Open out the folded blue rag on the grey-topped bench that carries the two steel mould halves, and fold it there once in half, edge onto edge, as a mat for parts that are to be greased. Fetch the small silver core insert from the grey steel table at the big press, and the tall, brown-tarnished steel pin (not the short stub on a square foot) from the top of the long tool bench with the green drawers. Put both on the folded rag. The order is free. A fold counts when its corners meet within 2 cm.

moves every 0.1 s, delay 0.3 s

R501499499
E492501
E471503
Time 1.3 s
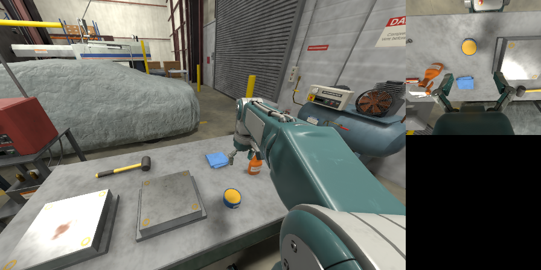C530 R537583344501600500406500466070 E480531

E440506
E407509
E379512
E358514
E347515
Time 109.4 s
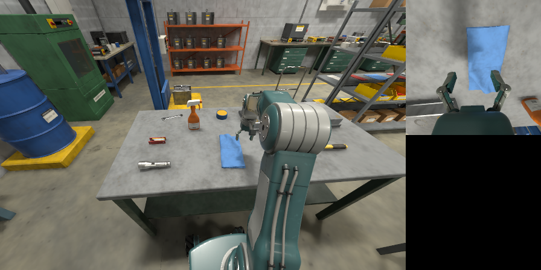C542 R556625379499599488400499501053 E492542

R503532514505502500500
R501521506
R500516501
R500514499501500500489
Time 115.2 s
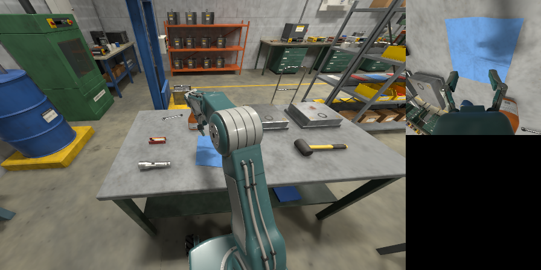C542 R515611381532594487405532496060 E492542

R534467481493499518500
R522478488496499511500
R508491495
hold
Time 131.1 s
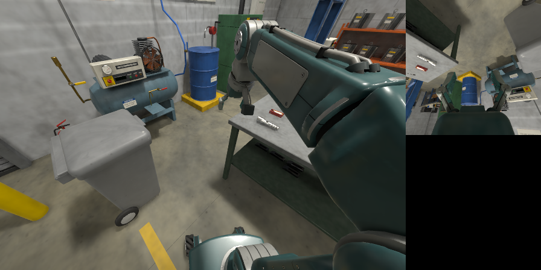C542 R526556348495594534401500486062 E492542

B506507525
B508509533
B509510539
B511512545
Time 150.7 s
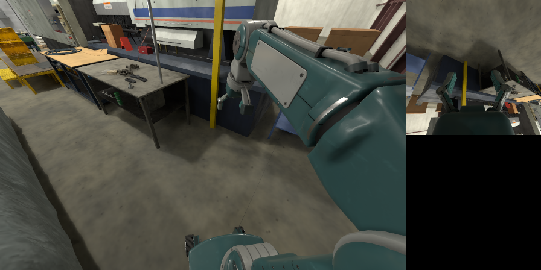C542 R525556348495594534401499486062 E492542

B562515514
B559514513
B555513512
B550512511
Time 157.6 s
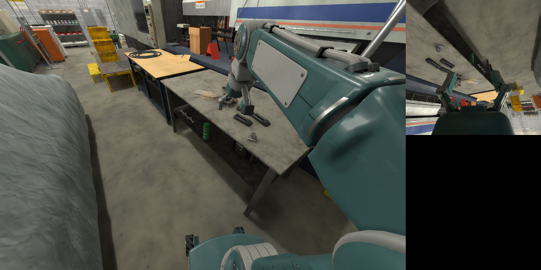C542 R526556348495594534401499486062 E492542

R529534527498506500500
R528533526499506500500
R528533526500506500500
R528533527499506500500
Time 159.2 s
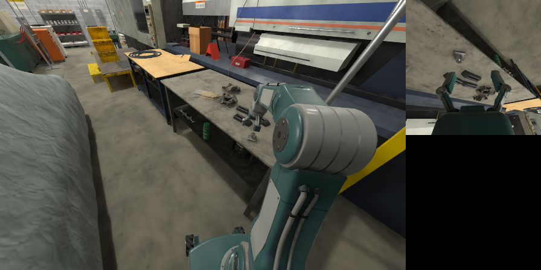C542 R565606387503596528401499515062 E492542

R526532526500506499500
R525530524499506500500
R516518515
R506506505
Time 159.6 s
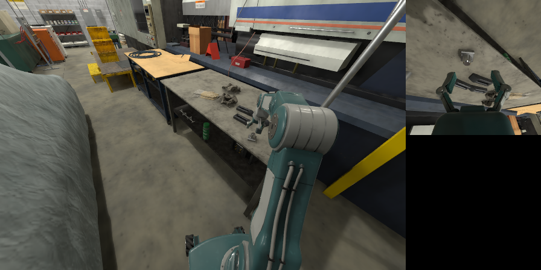C542 R578622400506597526403500524062 E492542

hold
hold
hold
hold
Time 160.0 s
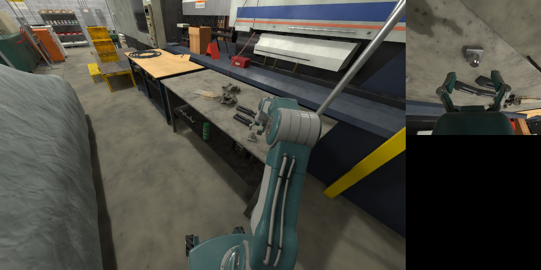C542 R583629406507597524404500528062 E492542

R498497499
hold
hold
hold
R502516509
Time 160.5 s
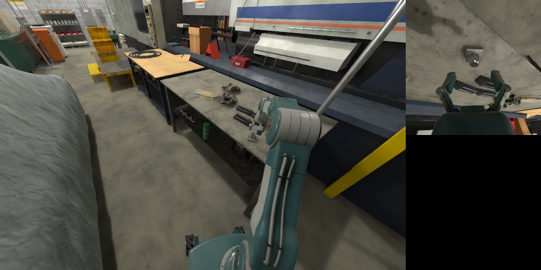C542 R583629406507597524404500527062 E492542

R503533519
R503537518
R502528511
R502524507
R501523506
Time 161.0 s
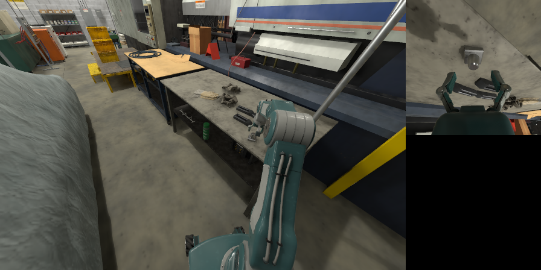C542 R583636410507597524404500527062 E492542

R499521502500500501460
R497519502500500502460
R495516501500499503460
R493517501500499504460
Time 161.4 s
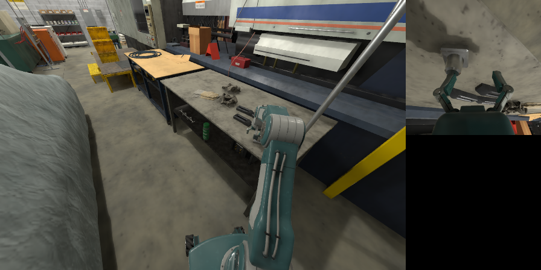C542 R585645414509596525404502528068 E492542

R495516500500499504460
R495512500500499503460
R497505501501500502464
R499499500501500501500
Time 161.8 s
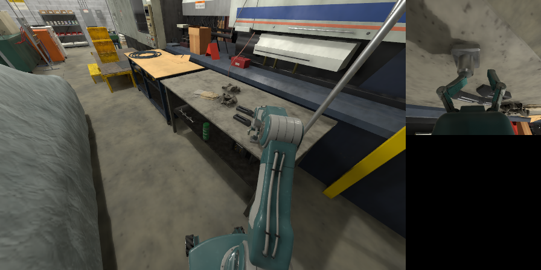C542 R585646415510596524404503528045 E492542

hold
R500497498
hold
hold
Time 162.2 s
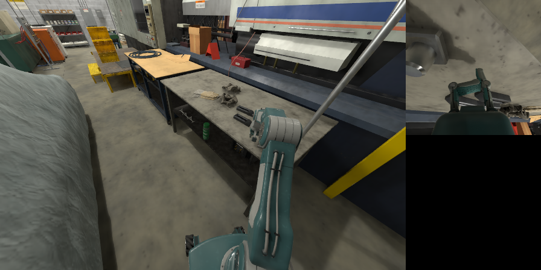C542 R584650415507597524404500528013 E492542

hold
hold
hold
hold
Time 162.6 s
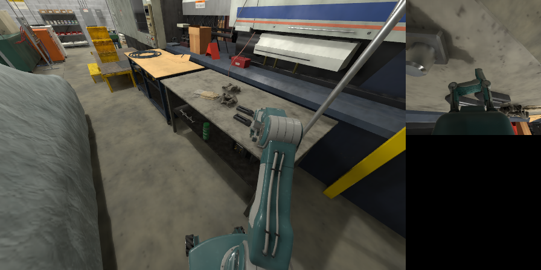C542 R584650414507597525404500528013 E492542

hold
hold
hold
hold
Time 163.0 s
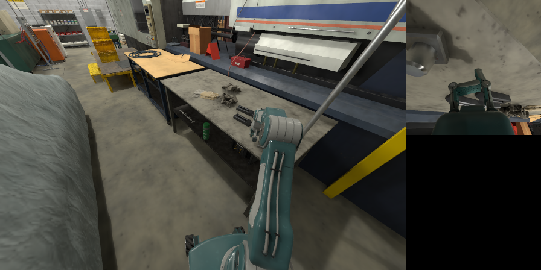C542 R584650414507597525404500528013 E492542

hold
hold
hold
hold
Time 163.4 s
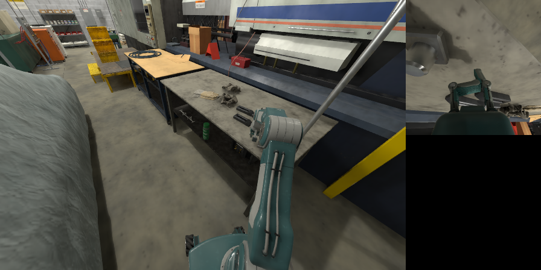C542 R584650414507597525404500528012 E492542

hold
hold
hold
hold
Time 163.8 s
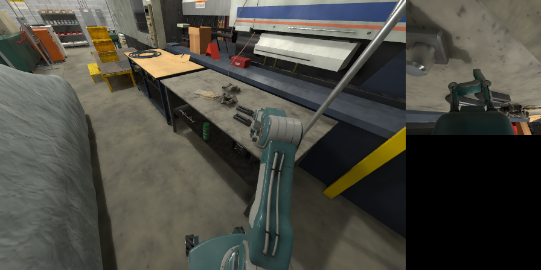C542 R584650414507597525404500528012 E492542

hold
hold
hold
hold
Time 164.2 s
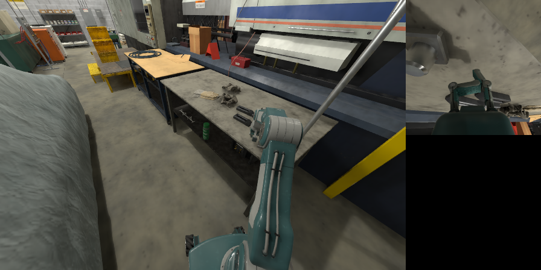C542 R584650414507597525404500528012 E492542

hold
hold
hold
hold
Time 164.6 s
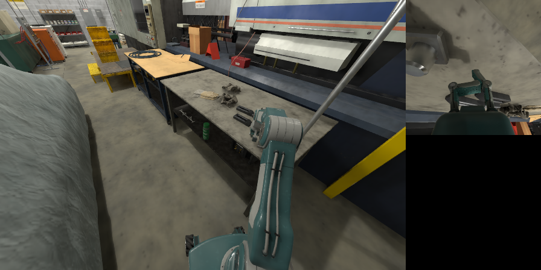C542 R584650414507597525404500528012 E492542

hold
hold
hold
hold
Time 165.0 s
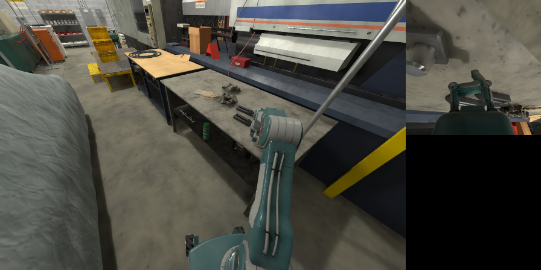C542 R584650414507597525404500528011 E492542

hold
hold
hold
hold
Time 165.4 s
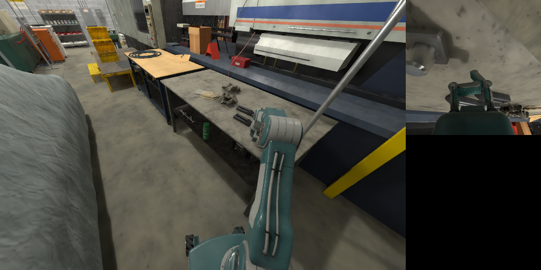C542 R584650414507597525404500528011 E492542

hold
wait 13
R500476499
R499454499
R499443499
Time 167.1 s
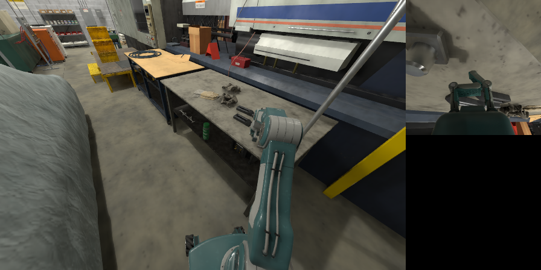C542 R584650414507597525404500528009 E492542

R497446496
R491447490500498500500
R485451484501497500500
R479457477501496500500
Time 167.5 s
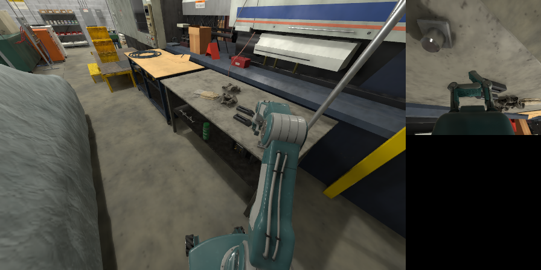C542 R584635414507597525404500528009 E492542

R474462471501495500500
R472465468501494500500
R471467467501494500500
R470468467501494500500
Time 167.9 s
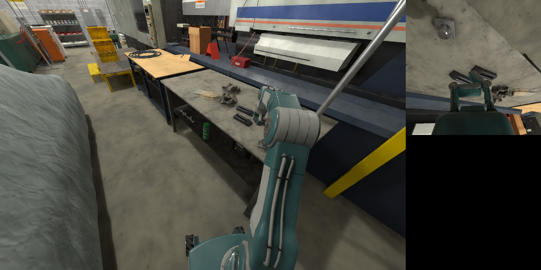C542 R578614408506596526403500524009 E492542

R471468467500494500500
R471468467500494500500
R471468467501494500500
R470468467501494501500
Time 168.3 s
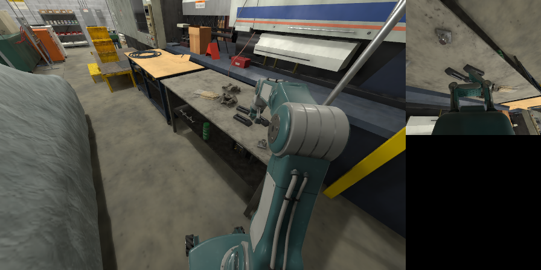C542 R565599393504596529401500515009 E492542

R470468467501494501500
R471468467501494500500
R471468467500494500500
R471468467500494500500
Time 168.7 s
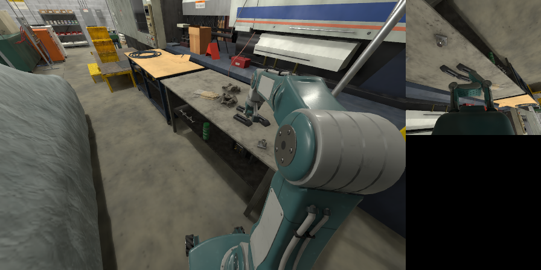C542 R552585379501595531400500506009 E492542

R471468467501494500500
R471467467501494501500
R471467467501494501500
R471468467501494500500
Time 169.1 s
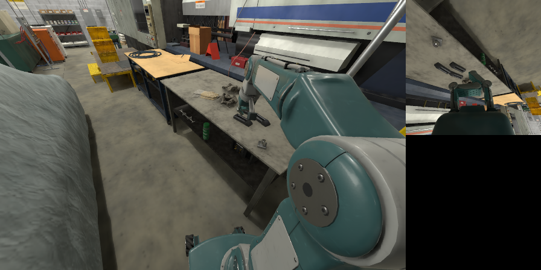C542 R541574367500595532400500498009 E492542

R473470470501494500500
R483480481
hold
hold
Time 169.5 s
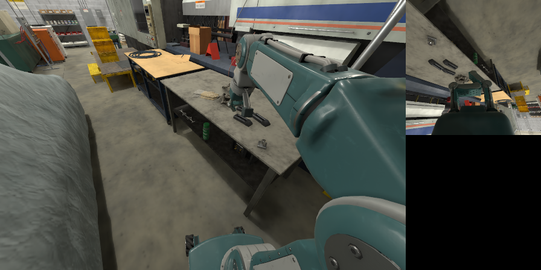C542 R528561352497594534401500489009 E492542

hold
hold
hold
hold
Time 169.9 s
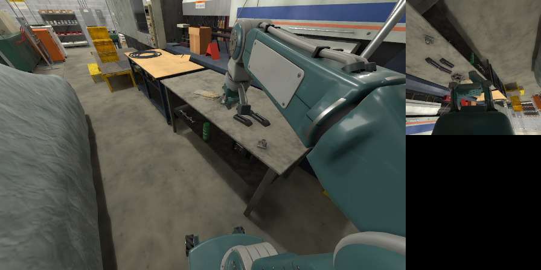C542 R524556348495594534401500486009 E492542

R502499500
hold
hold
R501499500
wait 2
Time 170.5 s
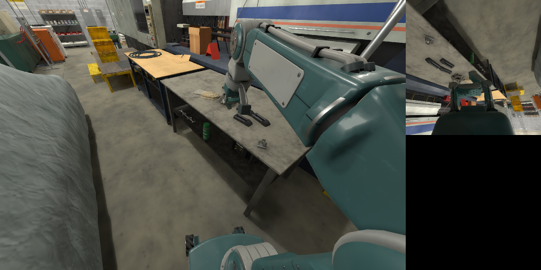C542 R524556348495594534401500487009 E492542

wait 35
R516514508500500500510
R532529517500500500526
R539535521
R538534520500500500522
R538535521500502500500
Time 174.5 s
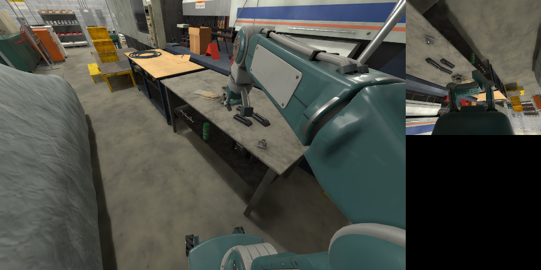C542 R528560351495594534401500486026 E492542

R538534521500504500500
R539534520500507500500
R538535520499509500500
R538535520498511499500
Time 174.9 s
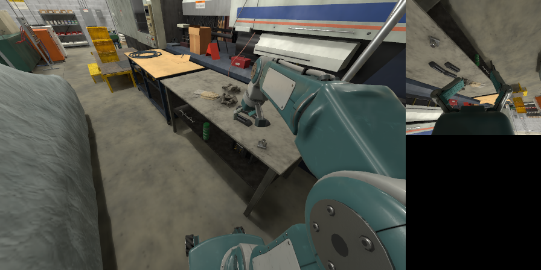C542 R544576360495594533401499488065 E492542

R538534521498512499500
R538534521499512500500
R538534520499511500500
R538534520499511500500
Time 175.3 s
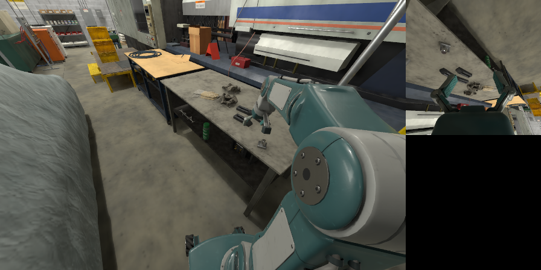C542 R562593370500595531400499504069 E492542

R537534521499512500500
R537535521499512499500
R537535520498511499500
R537534520498511500500
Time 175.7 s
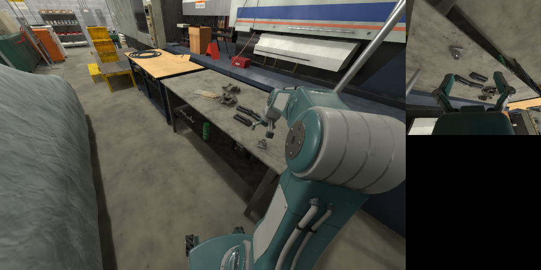C542 R576607378504596528402499518070 E492542

R535531519499511500500
R522519512
R508506504
hold
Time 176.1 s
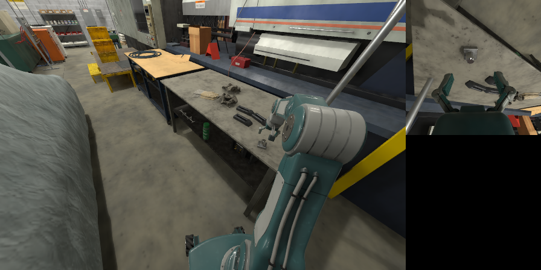C542 R593624388509597524407500536070 E492542

hold
R499498499500501500500
hold
R500507504500500500495
R500522512
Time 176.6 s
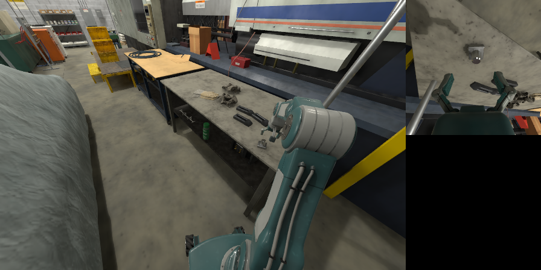C542 R595626389510597524407500537070 E492542

R501532517500500500494
R501532515
R501526510
R501522506
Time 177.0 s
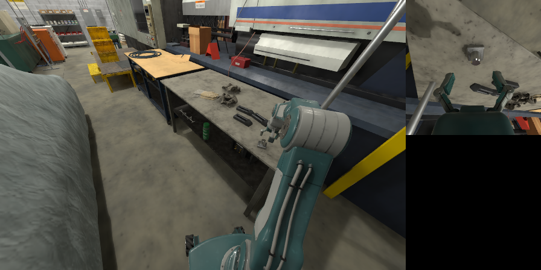C542 R595632393509597523407500538064 E492542

R502520505
R502520504
R502515503
R501506501
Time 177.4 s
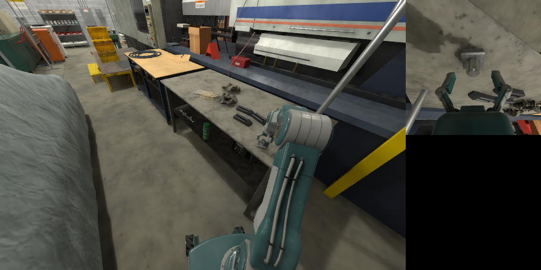C542 R596644397509597523407500538063 E492542

hold
hold
R499498499500500500460
R499498499500500500460
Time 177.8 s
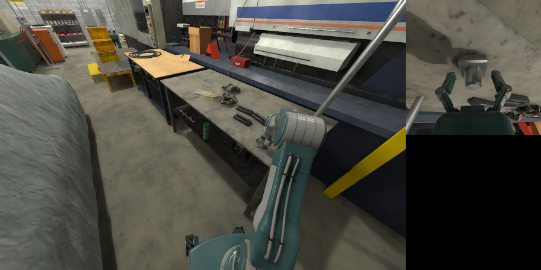C542 R597650398509597523407500538063 E492542

R500498499500500500460
R500498498500500500460
R500499499501500500464
hold
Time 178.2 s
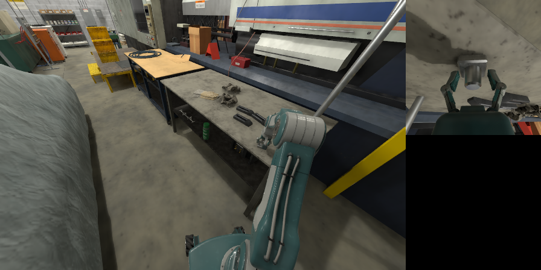C542 R596650399509597524407500538044 E492542

R500500499500500500500
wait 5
R500478499
R499456499
R499441499
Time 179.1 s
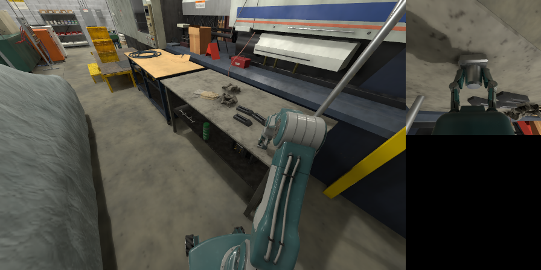C542 R597649398510597524407500538032 E492542

R496442497
R490443493501498500500
R482448488501496500500
R475454482501495499500
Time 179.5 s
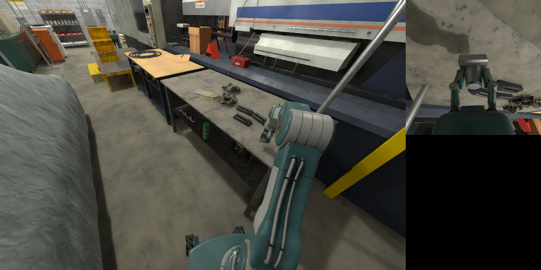C542 R596633398509597524407500538032 E492542

R469459478501494499500
R466463476501492500500
R465465475501492500500
R464466474502493500500
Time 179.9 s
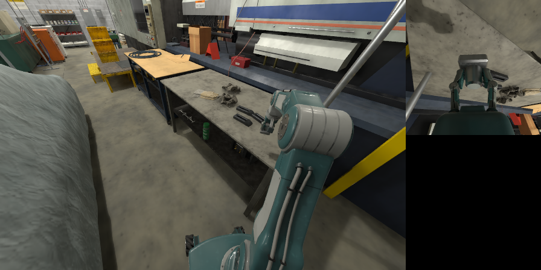C542 R588613392509596525405500532032 E492542

R464466474502493500500
R464466475501492500500
R464466475501492500500
R464466474501493500500
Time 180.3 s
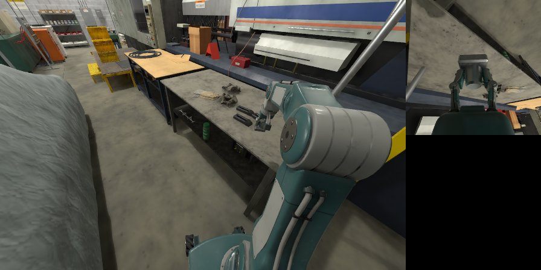C542 R571597381506596529402500521032 E492542

R464466474501493500500
R464466475501492501500
R465466475502492501500
R465466475502493500500
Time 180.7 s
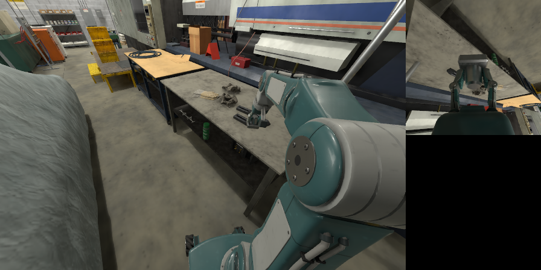C542 R558586371503595530401500511032 E492542

R465466474501493500500
R464466474501492500500
R465466475502492500500
R465466475502493500500
